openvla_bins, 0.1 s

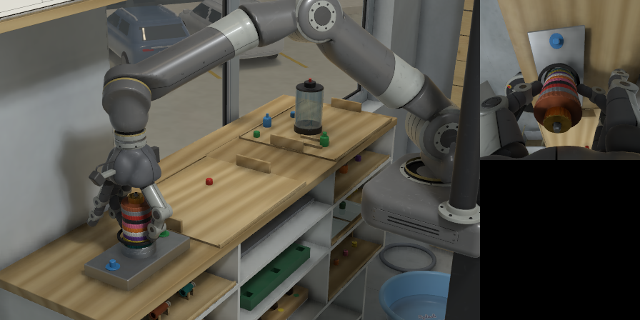R -202 133 1549, 2 93 37, -75 -23 62, 61, tips 0 -43 167, 30 102 174, 0 41 167, -30 106 172. Base. Camera 812, 1 -92 -39

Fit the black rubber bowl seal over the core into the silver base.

128 129 128 128 128 128 77 128 128 128 128 128 128 128 128 128 128 128 128 128 128 128
